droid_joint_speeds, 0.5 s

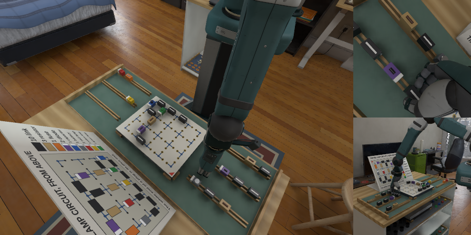R joints -11 55 97 28 20, 518 115 49, -60 9 -80, 79 -12 -60, 11, tips 18 51 119, 23 77 99, 5 78 105. Torso joints 716. Base. Camera 785 68 599, -53 -20 -83, -43 90 5

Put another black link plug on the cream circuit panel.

[0.01, -0.13, 0.05, 0.08, -0.01, 1.00, 0.000, 0.000, 0.000, 0.000, 0.000, 0.000, 0.000, 0.000, 0.000, 0.000, 0.000, 0.000, 0.000]
